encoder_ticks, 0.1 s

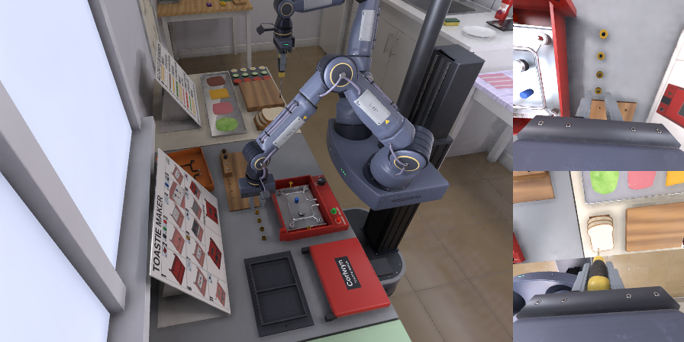R joints -31 -10 -36 105 -26 82 -1, 320 -354 1110, 0 0 -100, 0 -100 0, 29. L joints -36 59 -47 88 26 48 78, 525 148 864, 0 0 -100, 100 0 0, 24. Torso joints 525. Base. Camera 662 840 1691, -14 -71 -69, -98 20 -1
1699,1931,1638,3247,1748,2979,2033,29,1642,2723,1514,3052,2346,2599,2931,24,525,0,0,2048

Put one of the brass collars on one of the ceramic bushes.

1699,1931,1638,3247,1748,2979,2033,0,1651,2735,1523,3055,2353,2581,2926,24,525,0,0,2048
